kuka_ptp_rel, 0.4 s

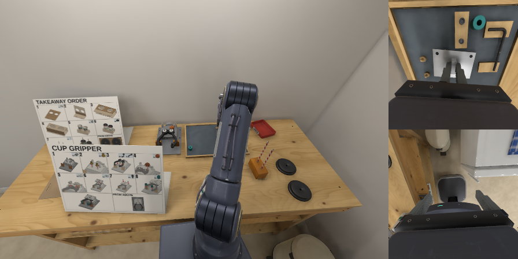R joints -39 18 -3 97 -16 77 41, 374 -49 254, 0 0 -100, 0 -100 0, 110. L joints 59 31 -18 79 5 52 -84, 220 679 26, 1 -1 -100, -15 -99 1, 12. Torso joints 530. Base. Head 84 45. Camera -20 83 687, 7 70 -71, 99 -11 0

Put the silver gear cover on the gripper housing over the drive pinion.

L: PTP_REL {A1 -0.64, A2 -1.93, A3 -0.28, A4 -0.31, A5 -0.62, A6 2.21, A7 0.48}
L: GRIP(0.4)
